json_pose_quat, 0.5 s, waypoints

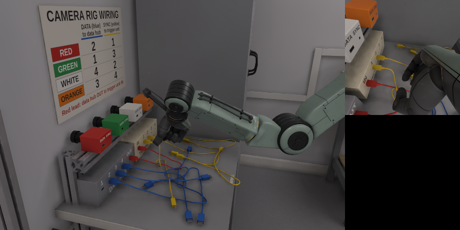R 701 294 89, 44 15 -89, 8 -99 -13, 8, tips 22 37 128, 24 76 130, 8 53 89, -13 48 80. Camera 197 963 512, 53 -77 -36, -83 -56 0
{"arm": {"position": [0.701, 0.294, 0.089], "rotation": [0.072, -0.971, -0.026, -0.228], "gripper": 0.008, "thumb": [0.022, 0.037, 0.128], "index": [0.024, 0.076, 0.130], "middle": [0.008, 0.053, 0.089], "ring": [-0.013, 0.048, 0.080]}}

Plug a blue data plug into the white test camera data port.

{"arm": {"position": [0.688, 0.267, 0.090], "rotation": [0.041, -0.978, -0.009, -0.205], "middle": [0.008, 0.052, 0.089]}}
